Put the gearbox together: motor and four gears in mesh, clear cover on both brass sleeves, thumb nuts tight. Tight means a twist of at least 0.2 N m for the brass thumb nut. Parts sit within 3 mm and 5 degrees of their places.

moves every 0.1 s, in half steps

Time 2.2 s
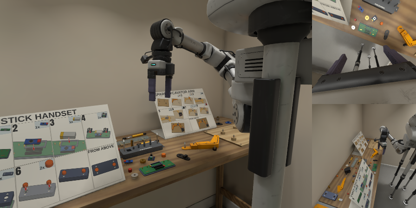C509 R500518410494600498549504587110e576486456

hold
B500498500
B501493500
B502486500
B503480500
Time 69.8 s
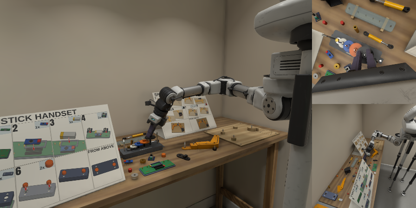C509 R485573465458589519541500591015e591514493

R500506500
R500512500
R500514500
R500514500
hold
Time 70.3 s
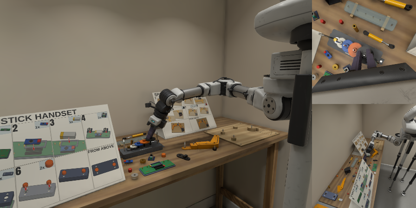C509 R485575465458589519541500591015e591516494

hold
R500506500498500499510
R500506500498500499509
hold
R499506502501500498500
R499502502
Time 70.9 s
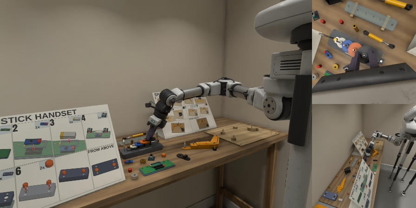C509 R485575465458589519541500591024e591516494

R500488500
R499470502
R498452504501502503500
R492446511503504506500
R477454535505506512500
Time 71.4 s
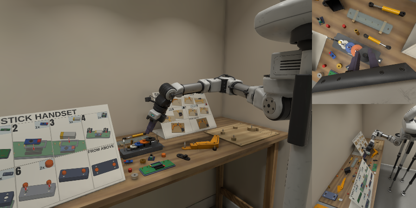C509 R484566466457588520543500591024e591512493

R463464560507508513500
R457478572505508512500
R457486570506506510500
R468494555503504506500
R478498536502502505500
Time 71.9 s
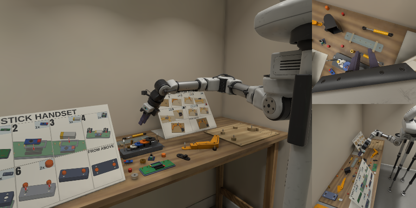C509 R474561483451583527548500588024e590512493

R489500517
hold
R500500500
R500500500
hold
B500503500
B501506500
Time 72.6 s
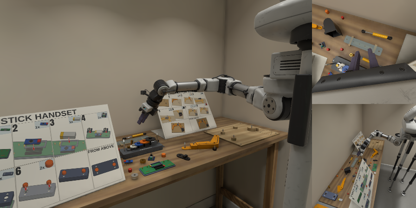C509 R473561485449582527548501588024e590513493

B502510500
B502515500
B502519500
B503523500
B504526500
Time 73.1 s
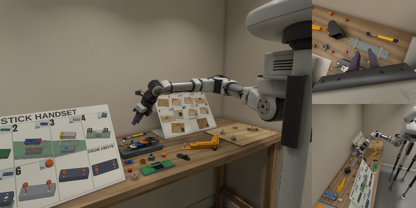C509 R465561482449582527548501588024e581513490

B505530500
B505533500
B505536500
B505538500
B506540500
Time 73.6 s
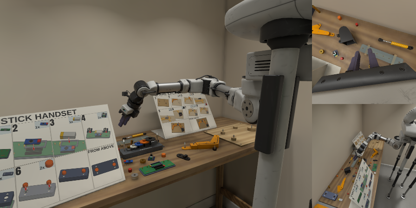C509 R447561476449582527548501588024e564513484

B506541500
B506543500
B506544500
B507544500
B507544500
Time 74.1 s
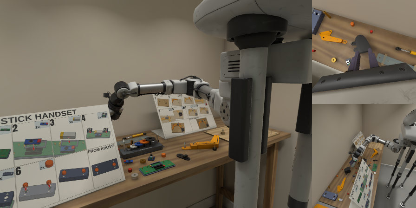C509 R425561468450582527548500588024e542513476

B507544500
B506543500
B506542500
B506540500
B506538499
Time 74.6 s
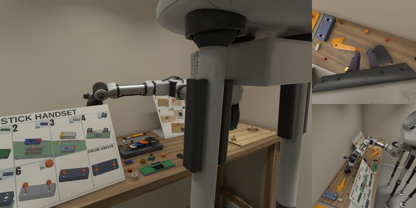C509 R403561460450582527548500588024e520513468

B505535500
B504532500
B504530500
B504527500
B504523500
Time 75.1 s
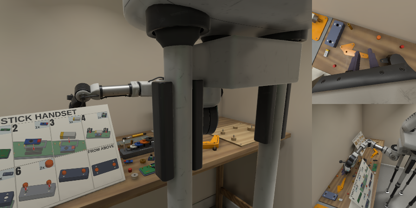C509 R388561455450582527548500588024e504513462

B503518500
B502514500
B501510500
B501506500
hold
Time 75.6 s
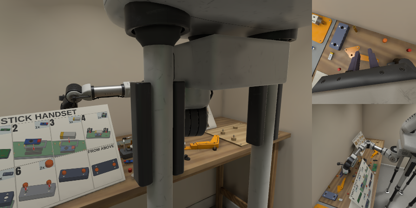C509 R380561452450582527548500588024e497513460

hold
hold
hold
R482500504502502501500
R461502509
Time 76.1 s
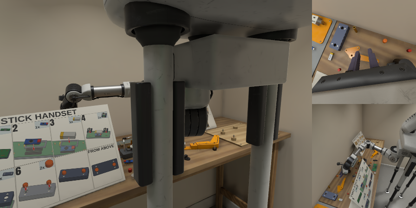C509 R379561452449582528549500587024e496513460

R436506513503504504500
R415510518503506506500
R404520521504510509500
R407532520506510510500
R431538515507510508500
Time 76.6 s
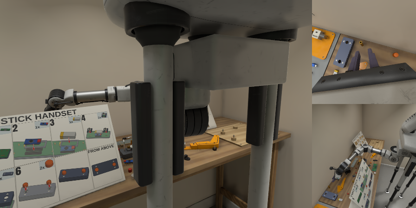C509 R358565457447578534554500584024e478517454

R458538511505508507500
R478532506503506506500
R492524502504504505500
R497514501
R500508500
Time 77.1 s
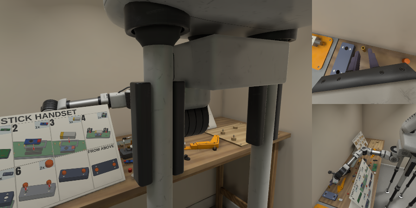C509 R351573459446574539558499581024e472522451

hold
hold
hold
R486508509
R474518515
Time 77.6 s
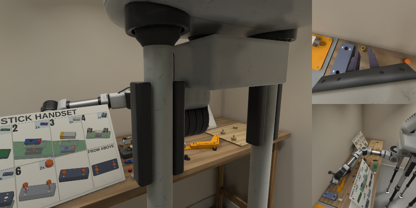C509 R350574459446574539558500581024e471523451

R471528516
R475530513
R484524509
R493518505
R497512501
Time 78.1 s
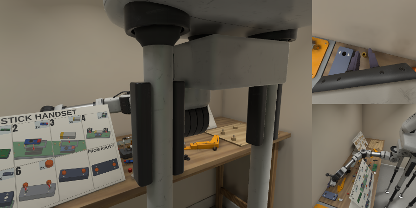C509 R345580462446574539558499581024e466527448

R498508499
R500504500
hold
hold
hold
R500500500499502502476
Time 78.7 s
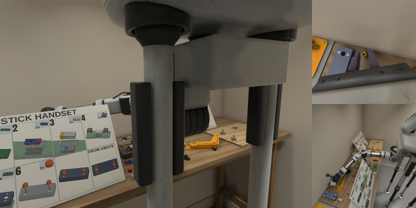C509 R345581462446574539558499581024e466527448

hold
R500500500500500500500
hold
hold
hold
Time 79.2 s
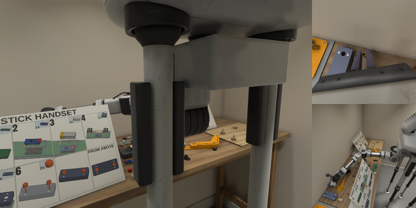C509 R345582462446574539558500581013e466528448

R500490500
R500474500
R505450498
R514428499500502500500
R534414505500506500500
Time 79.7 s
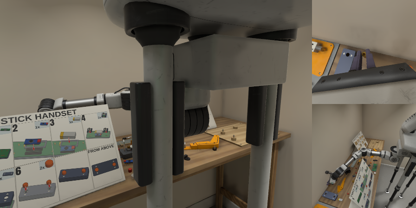C509 R347569462446574540559500580013e468522449

R557410513498506499500
R580422520498506499500
R598444528500506500500
R610468532500506500500
R616486538501506498500e608478531
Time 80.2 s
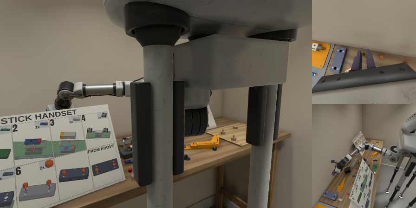C509 R371553469448574543564500577013e488512457

R610496537501506498500
R597502532
R574504522498504499500
R552502517
R531502510
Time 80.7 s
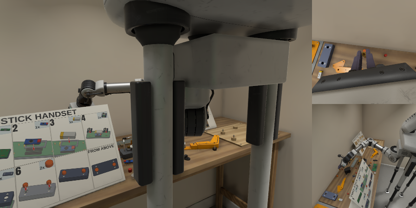C509 R392553475450574545566500575013e510510461

hold
R502500501
hold
hold
B499498500
B497492500
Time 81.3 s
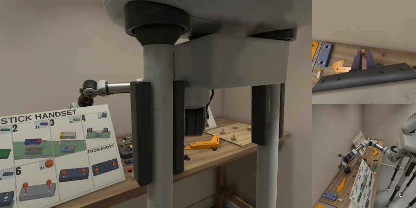C509 R393553476450574544566500575013e512510461

B494484500
B491477500
B489470500
B487466500
B486463500
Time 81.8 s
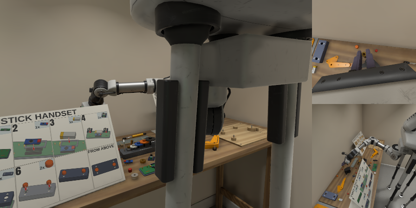C509 R405553477450574545566500575013e526510463

B485462500
B486462500
B487465500
B488470500
B491477500
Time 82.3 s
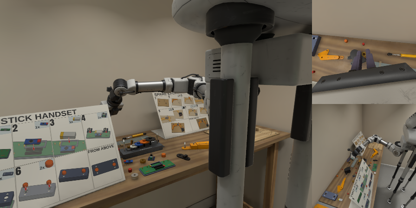C509 R427553480450574544566500575013e546510466

B494484500
B497492500
hold
hold
hold
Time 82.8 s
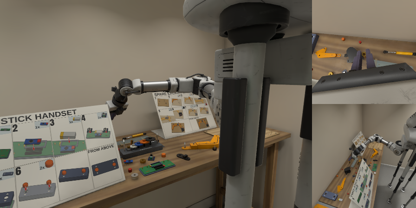C509 R432553480450574544566500575013e551510466

hold
R503500499
R509500487500502500500
R520498472500504500500
R534498455500508500500
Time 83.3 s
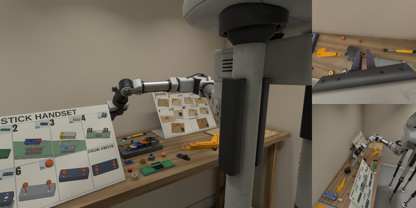C509 R434553478451574545567500574013e552510466

R546498441500510500500
R559500425500512500500
R565502417501512498500
R562506420501512498500
R552510428498512499500
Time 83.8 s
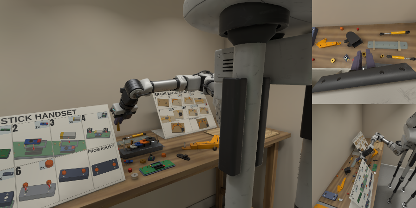C509 R449553458455574550575500567013e558506466

R540514447498512499500
R529518463500512500500
R518518480501510498500
R507514490499508497500
R502510496
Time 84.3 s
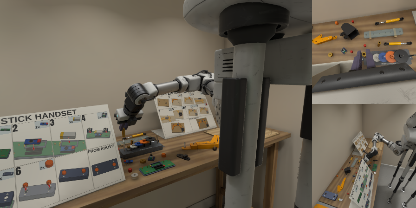C509 R456557449461574554581500559013e555506466

R501508498
hold
hold
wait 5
R497504501
R496508503
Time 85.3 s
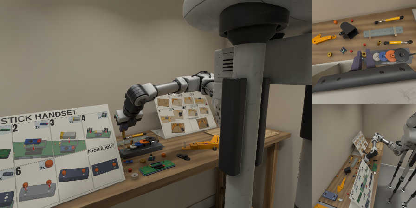C509 R456559449461575554581500559013e554507466

R496510503
R497510501
R498514499
R501516498
hold
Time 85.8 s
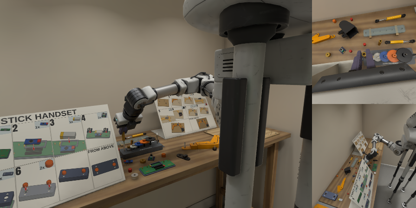C509 R455562449461575554581500559013e554508466

hold
R500500500
hold
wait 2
R500514500
R500528500
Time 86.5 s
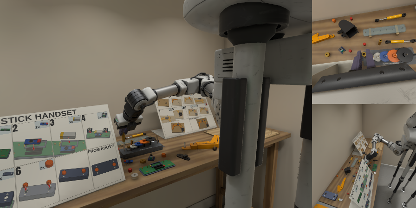C509 R455563449461575554581500559013e554509466

R500538500
R500540500e498514504
R502538501
R502532501
R500526500
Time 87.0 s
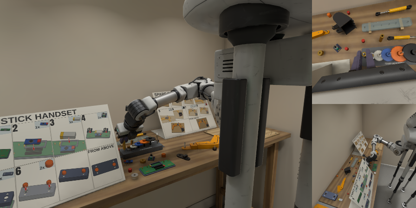C509 R455573449461574554581500559013e553514467

R500520500
hold
hold
R502506501500500500517
hold
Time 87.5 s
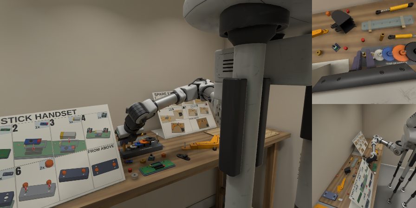C509 R455575449460574555581500559013e552515467

hold
R499506502
hold
hold
R500496500
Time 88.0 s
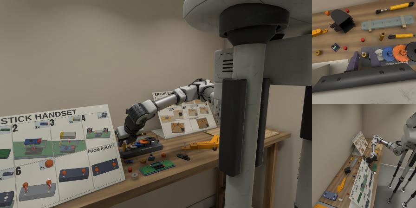C509 R455576449461574555581500559030e552515467

R500482500
R502464501498500499500
R504446502495498497500
R506438510494496494500
R514448533489492492500
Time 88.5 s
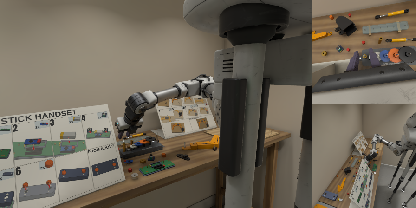C509 R456567450461576552580500559030e556510466

R526466557485492490500
R533492574484490487500
R534514575484490487500
R526532557485492490500
R515540531489492492500
